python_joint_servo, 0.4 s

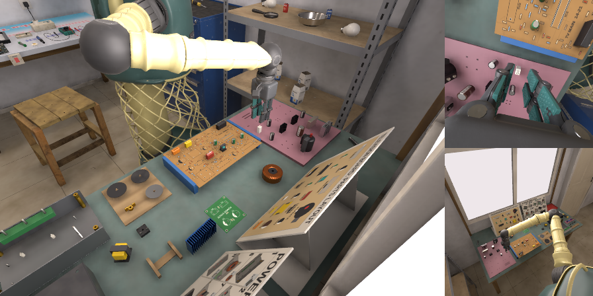R joints 117 70 53 121 93 77 -9, 604 -384 91, 0 0 -100, -83 56 0, 28. Torso joints 583. Base. Camera 645 -1177 629, -18 71 -68, 97 24 0
arm.servo_j([2.050, 1.225, 0.933, 2.105, 1.615, 1.340, -0.155])
arm.gripper.move(0.028)
torso.move(0.583)
base.move(0.000, 0.000, 0.000)

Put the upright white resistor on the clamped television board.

arm.servo_j([1.987, 1.187, 0.938, 2.090, 1.580, 1.284, -0.139])
